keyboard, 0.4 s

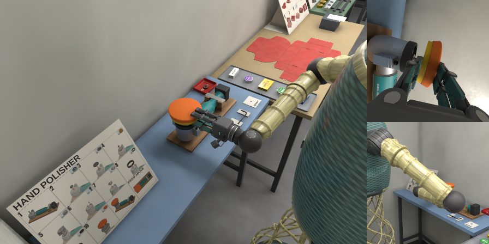R 27 761 788, -81 1 59, 0 -100 0, 35. Base. Camera 929, -3 71 71, 100 4 0

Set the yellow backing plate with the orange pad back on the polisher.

> f4 x34
